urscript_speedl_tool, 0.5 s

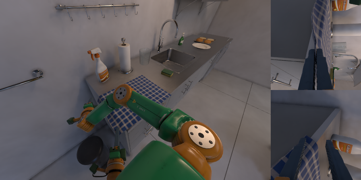R -268 461 347, -32 48 82, -15 -88 45, 40. L -92 493 184, -10 24 97, -6 -97 23, 3. Head -42 45. Camera 1409, 0 71 71, 100 0 0

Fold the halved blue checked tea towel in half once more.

speedl(in_tool([-0.001, -0.052, 0.028, 0.00, 0.00, 0.00]), a=5) # right
rq_move(128) # right
speedl(in_tool([0.001, 0.000, 0.001, 0.00, 0.00, 0.00]), a=5) # left
rq_move(244) # left
set_head([0.00, 0.00])
